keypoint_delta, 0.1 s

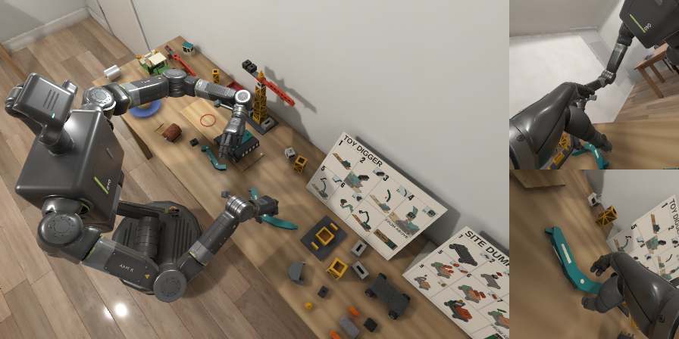R 47 1091 413, 19 97 -18, 68 1 74, 53, tips 15 13 124, 24 81 126, 6 81 125, -10 40 67, -21 39 60. L -105 956 618, -16 71 -69, 16 71 69, 96, tips 15 12 123, 24 -106 124, 6 -106 125, -10 -40 70, -22 -38 63. Base. Camera 1138, 0 87 49, 100 0 0

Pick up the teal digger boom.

R501508500504500504498500497t500500500i500500500m500500500r500500499l500500499 L500500500t499500500i500499500m500500500r500499497l500500497 B500500500
